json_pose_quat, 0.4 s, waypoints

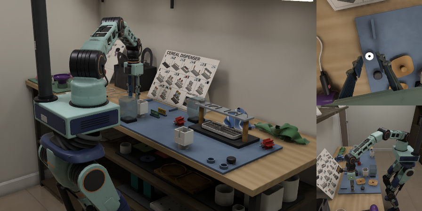R 556 425 55, 0 0 -100, 9 -100 0, 45. Base. Camera -706 -1271 669, 62 73 -30, 76 -64 1
{"arm": {"position": [0.556, 0.425, 0.055], "rotation": [0.001, 0.999, 0.045, -0.002], "gripper": 0.045}, "base": [0.000, 0.000, 0.000]}

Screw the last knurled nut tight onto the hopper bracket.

{"arm": {"position": [0.556, 0.424, 0.034], "rotation": [0.001, 0.999, 0.045, -0.001]}}
